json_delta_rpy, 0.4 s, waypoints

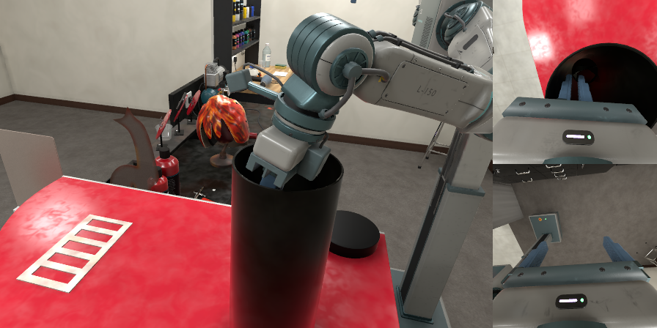R 352 -528 533, 0 0 -100, 0 -100 0, 110. L 460 867 307, 28 1 -96, -25 -97 -8, 12. Camera 396 1238 566, 21 -86 -46, -97 -25 3

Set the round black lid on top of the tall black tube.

{"right": {"position": {"x": 0.8, "y": 0.3, "z": -0.1}, "rotation": {"roll": 0.0, "pitch": -0.1, "yaw": 0.0}}, "left": {"position": {"x": 1.1, "y": -0.2, "z": 37.1}, "rotation": {"roll": -0.4, "pitch": -0.1, "yaw": 0.2}}}
